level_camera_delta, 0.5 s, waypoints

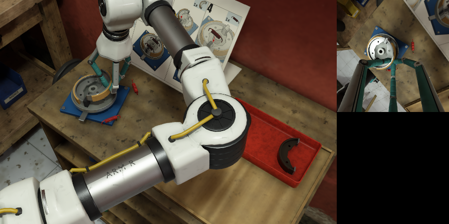R -155 771 655, -18 98 6, 94 19 -29, 3, tips 0 -11 199, 4 4 199, -5 4 198. Base. Camera 858, 0 81 59, 100 0 0

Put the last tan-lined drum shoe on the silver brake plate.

R501516499500501500497t500511496i488491494m510493495 B500500500
